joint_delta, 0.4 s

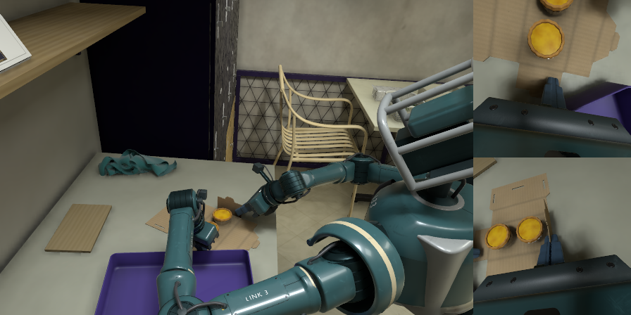R joints 74 2 -80 99 -146 83 68, 483 138 29, 64 31 -71, 42 -91 -1, 1. L joints 65 78 -60 113 -82 79 -33, 418 315 17, 14 -32 -94, -91 -41 0, 0. Torso joints 250. Base. Camera -232 721 735, 69 -53 -49, -59 -80 4

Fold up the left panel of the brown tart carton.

R497525495520484492501499 L559443486447477585514501 T502 B500500500
